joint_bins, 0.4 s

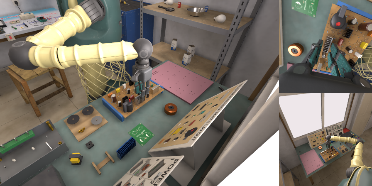R joints 122 97 60 115 88 93 -39, 519 -614 115, 0 1 -100, -85 52 1, 26. Torso joints 582. Base. Camera 644 -1177 629, -18 71 -68, 97 24 0

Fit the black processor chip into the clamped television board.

124 93 119 114 139 109 111 69 128 128 128 128
